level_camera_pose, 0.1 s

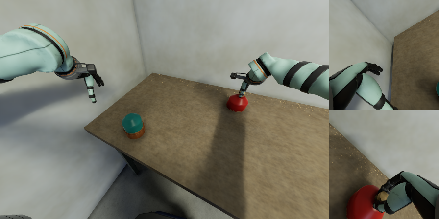R 376 349 457, 0 100 0, 56 0 83, 17, tips 13 20 105, 18 49 106, 4 51 105. L -266 235 349, 0 100 0, 18 0 -98, 81, tips 13 17 100, 18 -95 101, 3 -96 102. Base. Head 12 32. Camera 435, -3 70 71, 100 4 0
R594587364500600500556500583017t500500500i500500500m500500500 L433559337500600500518500402081t500500500i500500500m500500500 B500500500 E500500

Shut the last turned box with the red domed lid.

R594587364500600500556500583015t500501500i500502499m500495500 Li500499499
